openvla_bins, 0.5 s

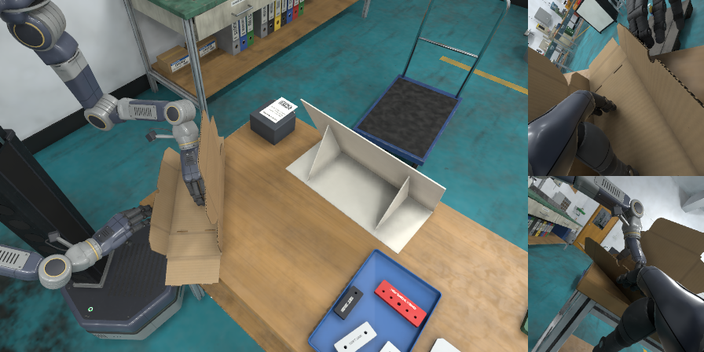R -363 144 976, 39 11 91, 51 -85 -11, 96, tips 15 -12 123, 22 106 124, 4 107 125, -13 109 121, -27 100 104. L -199 36 1042, 19 60 77, -12 -77 63, 96, tips 15 12 122, 20 -100 126, 4 -106 125, -13 -107 122, -28 -104 102. Base. Camera 1708, 0 -61 -79

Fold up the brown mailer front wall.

136 114 118 93 116 164 255 128 128 128 128 128 128 128 128 128 128 126 128 127 130 127 128 128 128 128 128 128 225 129 128 128 128 127 127 128 128 128 128 128 128 128 128 128 128 128 128
